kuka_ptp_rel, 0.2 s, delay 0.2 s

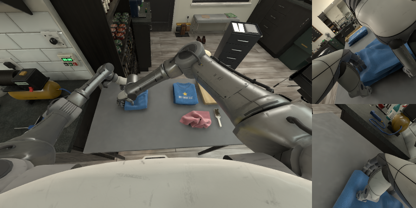R joints 85 8 -110 80 88 -23 0, 548 189 23, 0 -12 -99, 0 99 -12, 56, tips 13 14 134, 25 87 135, 6 87 135, -11 87 131. L joints 43 33 -36 68 91 -73 -70, 677 182 22, 0 -12 -99, 0 99 -12, 55, tips 13 -15 134, 25 -87 136, 7 -87 135, -11 -87 132. Torso joints 818. Base. Camera 127 -1 682, 54 -3 -84, -5 -100 0

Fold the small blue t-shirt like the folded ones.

R: PTP_REL {A1 -0.17, A2 -0.10, A3 0.06, A4 -0.27, A5 0.19, A6 -0.07, A7 -0.34}
R: GRIP(55.6)
L: PTP_REL {A1 0.15, A2 -0.24, A3 -0.01, A4 -0.68, A5 0.03, A6 0.00, A7 -0.43}
L: GRIP(55.2)
